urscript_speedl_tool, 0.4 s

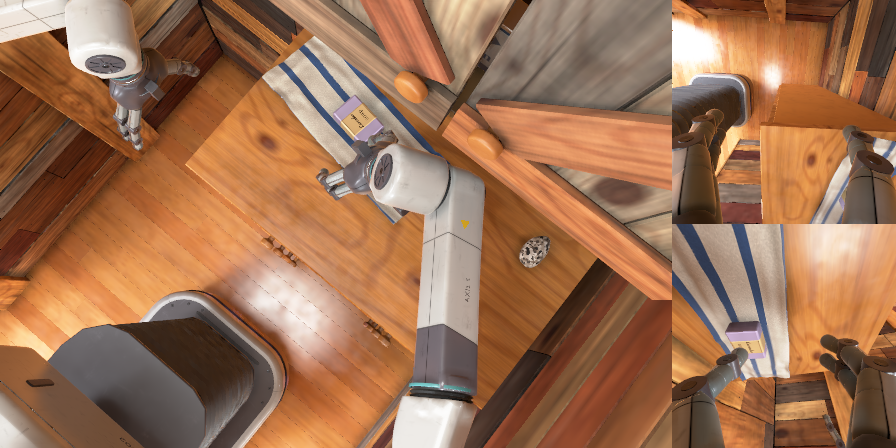R 23 906 224, -27 90 33, -76 0 -65, 80, tips 0 -49 146, 12 48 147, -12 48 147. L -284 884 311, 0 100 0, 63 0 77, 126, tips 0 75 145, 12 -74 147, -12 -74 147. Camera 997, 0 99 13, 100 0 0

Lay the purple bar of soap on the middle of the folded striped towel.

speedl(in_tool([0.081, 0.152, -0.087, 0.01, 0.30, -0.01]), a=5) # right
rq_move(93) # right
set_thumb([0.000, 0.000, 0.000]) # right
set_index([0.000, 0.000, 0.000]) # right
set_middle([0.000, 0.000, 0.000]) # right
speedl(in_tool([0.000, 0.000, 0.000, 0.00, 0.00, 0.00]), a=5) # left
rq_move(0) # left
set_thumb([0.000, 0.000, 0.000]) # left
set_index([0.000, 0.000, 0.000]) # left
set_middle([0.000, 0.000, 0.000]) # left
